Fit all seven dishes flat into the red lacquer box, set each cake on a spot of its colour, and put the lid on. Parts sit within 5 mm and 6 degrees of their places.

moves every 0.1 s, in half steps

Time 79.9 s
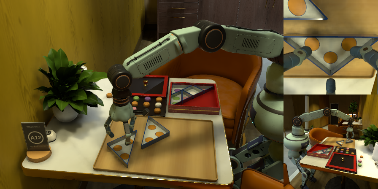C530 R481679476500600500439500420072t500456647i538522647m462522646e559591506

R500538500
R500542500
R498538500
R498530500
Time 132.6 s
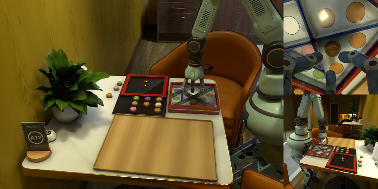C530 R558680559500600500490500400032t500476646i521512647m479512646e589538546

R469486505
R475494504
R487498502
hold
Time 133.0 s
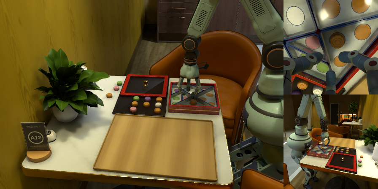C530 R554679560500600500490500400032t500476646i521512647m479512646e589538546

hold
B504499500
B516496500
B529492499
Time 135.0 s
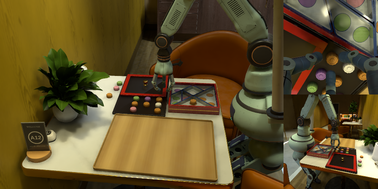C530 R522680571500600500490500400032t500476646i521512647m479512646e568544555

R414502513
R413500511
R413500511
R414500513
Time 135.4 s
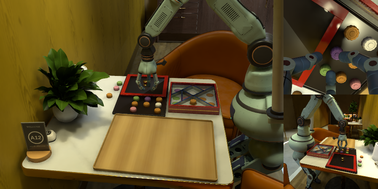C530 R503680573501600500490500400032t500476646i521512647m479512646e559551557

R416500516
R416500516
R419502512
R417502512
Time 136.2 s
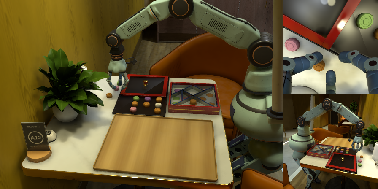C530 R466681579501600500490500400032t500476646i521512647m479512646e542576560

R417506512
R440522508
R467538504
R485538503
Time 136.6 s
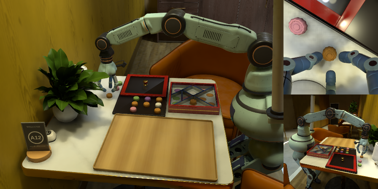C530 R455686581501600500490500400032t500476646i521512647m479512646e535595560

R496530501
R498516502
R500506500
hold
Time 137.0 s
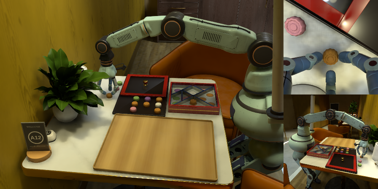C530 R455689581500600500490500400032t500476646i521512647m479512646e534598561

R500500500
hold
Rt500496500i503502500m497502500
R500504500
R500508500
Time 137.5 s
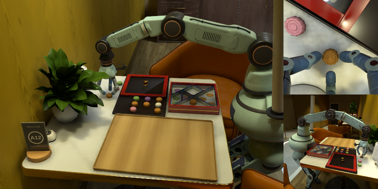C530 R455689581500600500490500400035t500474646i522512647m478513646e534598561

R498514500
R498516500
R498514500
R500512500
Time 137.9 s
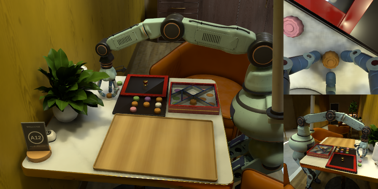C530 R455693581500600500490500400039t500472646i524513647m476514646e534601561

hold
R500502502
hold
R500500500
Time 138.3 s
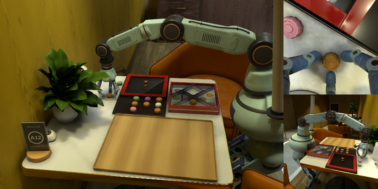C530 R455694581500600500490500400039t500472646i524513647m476514646e534601561

Rt500504500i495498500m504498500
hold
Rt500504500i495497500m504498500
Rt500504500i496497500m504498500
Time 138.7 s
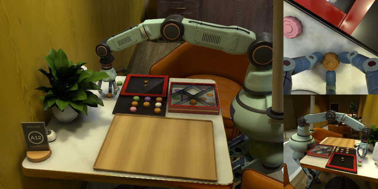C530 R455694581500600500490500400030t500477646i519511647m480512646e534601561

Rt500504500i496497500m504498500
Rt500504500i495497500m504497500
Rt500502499i496498498m503498499
Rt500505498i492496496m506496497
hold
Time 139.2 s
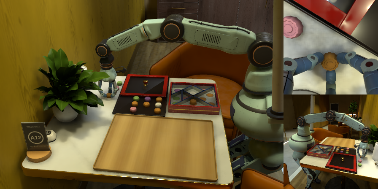C530 R455693581500600500490500400026t500478647i517510647m482511647e534601561

Rt500505498i494496497
hold
hold
R498488502
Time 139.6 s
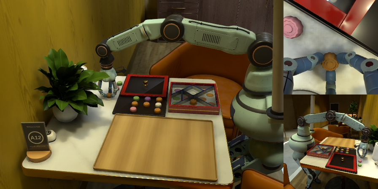C530 R455694581500600500490500400025t500478647i517510647m482511646e534601561

R498472502
R500452500
R509442497
R534448490
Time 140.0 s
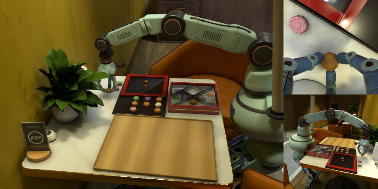C530 R455684581500600500490500400025t500478647i517510647m482511646e535595561

R565466479
R584482472
R591494469
R593500470
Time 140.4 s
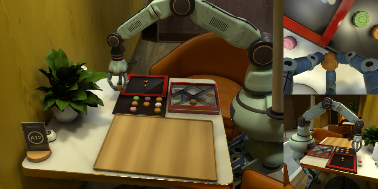C530 R469680577499600500490500400025t500478647i517510647m482511646e544572558

R591500469
R593500470
R593500470
R593500470
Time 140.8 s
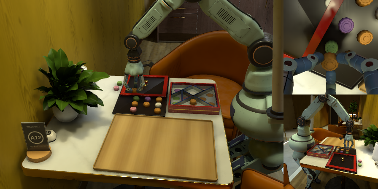C530 R492680569499600500490500400025t500478647i517509647m482511646e553557555

R593502470
R593502470
R588500471
R586500471
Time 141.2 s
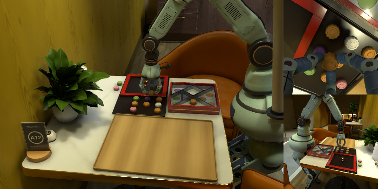C530 R512680563499600500490500400025t500478647i517509647m482511646e562548552

R587500469
R589498469
R590498471
R588502471
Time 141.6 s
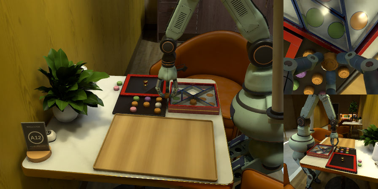C530 R531680556499600500490500400025t500478647i517509647m482511646e571540549

R588504471
R573508476
R558514482
R532520489
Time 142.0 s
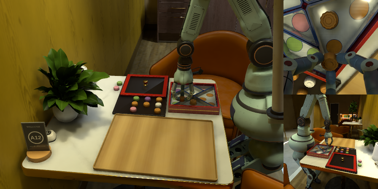C530 R547682551499600500490500400025t500478647i517509647m482511646e576537547

R513526496
R502518498
hold
hold
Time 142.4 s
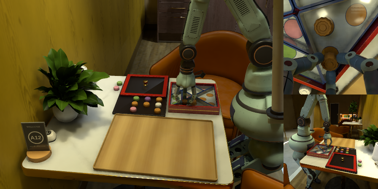C530 R549685550500600500490500400025t500478647i517509647m482511646e573539548

hold
R498502500
R498504500
R500506500
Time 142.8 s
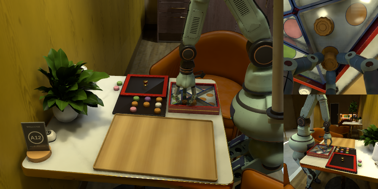C530 R549686550500600500490500400025t500478647i517509647m482511646e572539548

R500508502
R500506502
R500504500
hold
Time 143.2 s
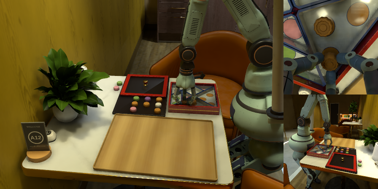C530 R549687550500600500490500400025t500478647i517509647m482511646e571540548

hold
R500500500
Ri494497497m505495497
Rt500504498i496498498m504496498
Rt500501499i499499499m501499499
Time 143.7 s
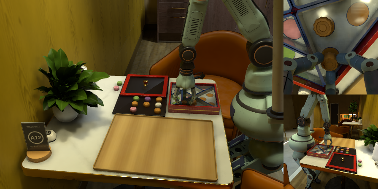C530 R549687550500600500490500400026t500478646i517510647m482510646e571540548

Rt500499500i501500500m499501500
Rt500497500i502501500m498502500
Rt500498500i502501500
hold
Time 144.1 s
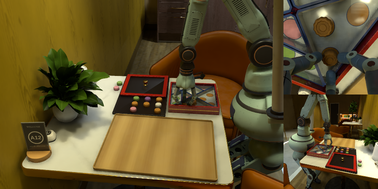C530 R549687550500600500490500400030t500475646i519510647m480512646e571540548

Rt500501500i502502500
Rt500501500
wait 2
R500488500
R498474502
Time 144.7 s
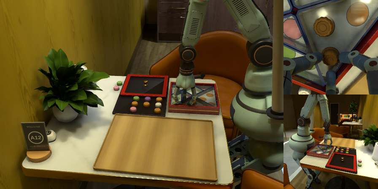C530 R549686550500600500490500400032t500476646i521512647m480512646e572540548

R484470509500502500500
R464474518500506500500
R442486530500510500500
R424496541500512500500
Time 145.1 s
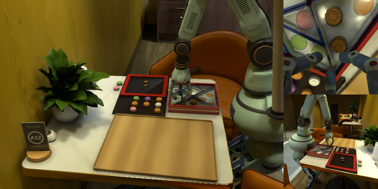C530 R541681554500600500486500401032t500476646i521512647m480512646e574538549

R416500548500514500500
R418500549500514500500
R420502549500514500500
R420504549500514500500
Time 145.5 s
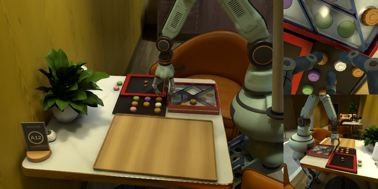C530 R523681564501600499476499403032t500476646i521512647m480512646e567544553

R420502549502514502500
R421498547502514502500
R420498549500514502500
R424498550500514500500
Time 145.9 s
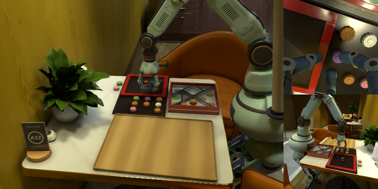C530 R506681575500600499466499406032t500476646i521512647m480512646e559552558

R426498550502514500500
R424498550502514502500
R421500547500514502500
R421502543500514500500
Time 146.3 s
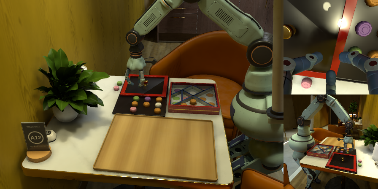C530 R489680586500600499456499410032t500476646i521512647m479512646e551562563

R419502543502514500500
R421502543502514502500
R419502547502514502500
R423504545500514502500
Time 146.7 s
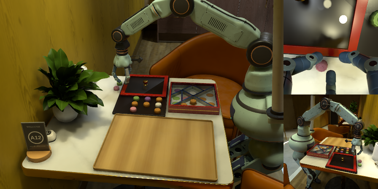C530 R471681595501600500446500416032t500476646i521512647m479512646e543579568

R442520532500510502500
R462538520502506502500
R480538509
R491532503
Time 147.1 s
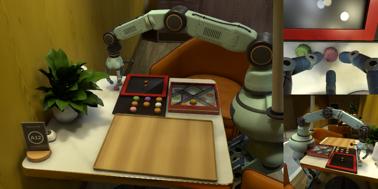C530 R462687600500600500442500419032t500476646i521512647m479512646e538595571

R496518499
hold
R500500500
hold
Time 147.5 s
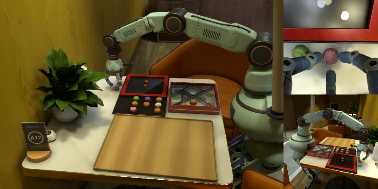C530 R462689600500600500442500419032t500476646i521512647m479512646e538597571

Rt500497500i503501500m497501500
R500504500
R500510500i502501500
R500516500
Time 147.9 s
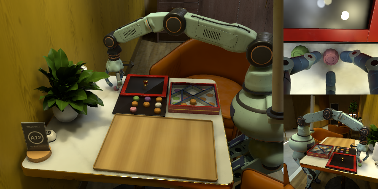C530 R462690600500600500442500419037t500473646i523513647m477513646e538597571

R500518500
R500516500
R500510500
R500504500
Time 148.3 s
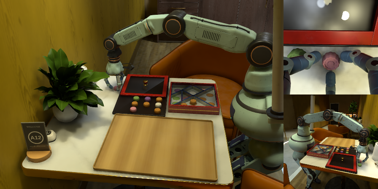C530 R462693600500600500442500419038t500473646i523513647m477513646e537599571

hold
hold
Rt500505500i496497500m504498500
hold
Rt500505500i495497500m504498500
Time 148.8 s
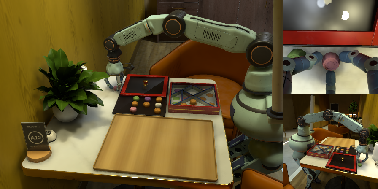C530 R462694600500600500442500419033t500476646i522512647m478512647e537599571

Rt500505500i495498500m504498500
Rt500505500i498499500m504498500
Rt500501500i498499499m501499500
Rt500504498i493496497m505497497
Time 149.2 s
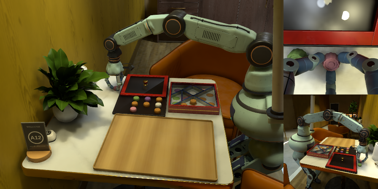C530 R462693600500600500442500419027t500479647i519511647m481511647e537599571

Ri492495496m506496496
Ri494496497m505497498
R500498500
R500488500i495497498
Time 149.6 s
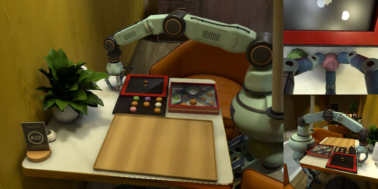C530 R462693600500600500442500419026t500479647i518510647m481511646e537599571

R500474500
R500456500
R506448499
R532452491
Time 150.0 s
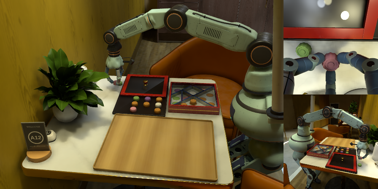C530 R462685600500600500442500419026t500479647i518510647m481511647e539593570

R562464480
R580480473
R586494471i494496497m506497497
R586500471t500505498i493496497
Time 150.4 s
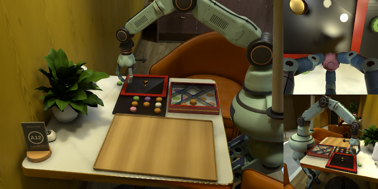C530 R480680594499600500442499419026t500479647i518510647m482510646e547572567

R586500472
R588500471
R590500471
R592500472
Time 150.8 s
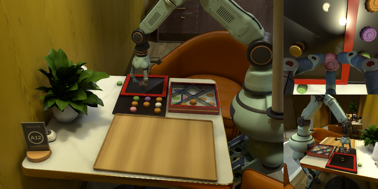C530 R500681588499600500442499418025t500480647i518510647m482511646e556558564

R590500471
R588500471
R588500471
R588500473t500504498i495498498m504498499
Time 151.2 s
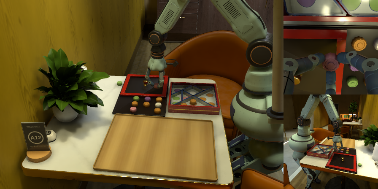C530 R517681583499600500442499419025t500480647i518510647m482511646e564548561

R590500473
R588500473
R586500472t500503499m504497498
R588500471
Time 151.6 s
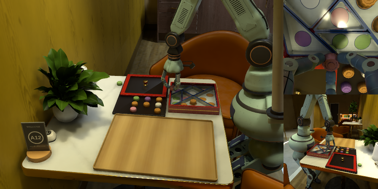C530 R536681577499600500442499419026t500480646i518511647m481511647e573541558

R586500472
R576504475
R556510479
R531520487
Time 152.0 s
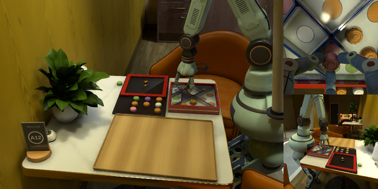C530 R552682571499600500442499419026t500480646i518511647m481510646e578537556

R509526495
R500518498
hold
R500500500
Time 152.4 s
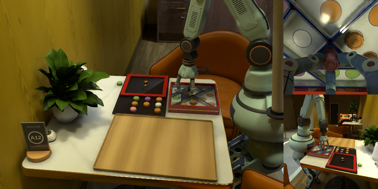C530 R554685570500600500442500419026t500480646i518511647m481510646e575539558

hold
hold
hold
R500504502
R500506502
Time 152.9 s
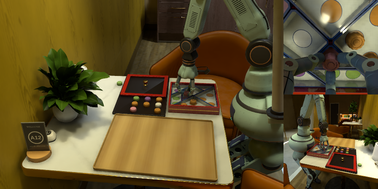C530 R554686571500600500442500418026t500480646i518511647m481510646e575540558

R500508502
R500506500
R500504500
hold
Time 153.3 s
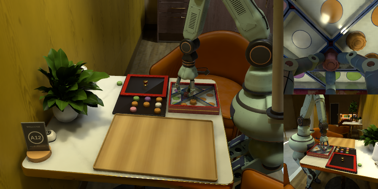C530 R554687571500600500442500419026t500480646i518511647m481510646e574541559

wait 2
Rt500502499i498498499m502499499
Rt500499500i499500500m501500500
Rt500498500i502501500m498501500
Rt500498500m498501500
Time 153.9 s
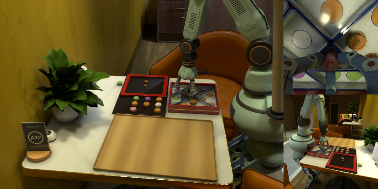C530 R554687571500600500442500419029t500478647i520511647m480511647e574541559

Ri502501500
Rt500499500
Rt500499500
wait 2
R500488500
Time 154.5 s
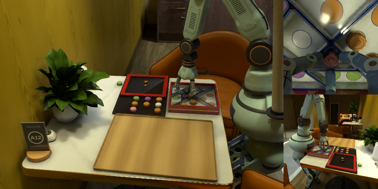C530 R554687571500600500442500419032t500476647i521512647m479512646e574541559

R498474502
R482470509
R462474520
R440488530
